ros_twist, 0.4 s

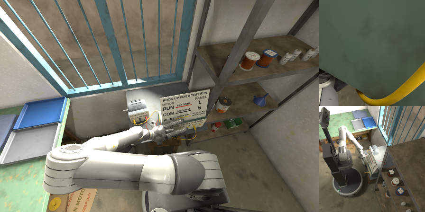R 347 -1 49, 12 -86 -50, 5 -50 87, 3, tips 0 -16 158, 30 128 154, 0 10 160, -30 126 156. Base. Camera 10 147 871, 58 -8 -81, -13 -99 0

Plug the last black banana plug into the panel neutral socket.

twist: {linear: {x: 0.006, y: -0.001, z: 0.002}, angular: {x: 0.02, y: -0.03, z: 0.03}}
gripper: {position: 0.000}
thumb: {thumb_x: 0.000, thumb_y: 0.000, thumb_z: 0.000}
index: {index_x: 0.000, index_y: 0.000, index_z: 0.000}
middle: {middle_x: 0.000, middle_y: 0.000, middle_z: 0.000}
ring: {ring_x: 0.000, ring_y: 0.000, ring_z: 0.000}
cmd_vel: {linear: {x: 0.000, y: 0.000}, angular: {z: 0.000}}
